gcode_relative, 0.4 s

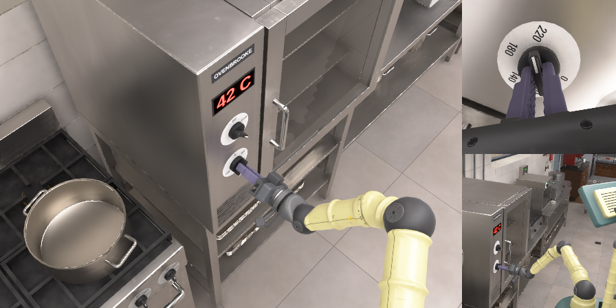R 682 -300 301, 100 0 0, 0 70 71, 10. Camera 167 237 1447, 41 -39 -82, -71 -70 -2

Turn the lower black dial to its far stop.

G91 G1 X2.6 Y3.9 Z0.9 A7.3 B0.0 C0.2 S5.9
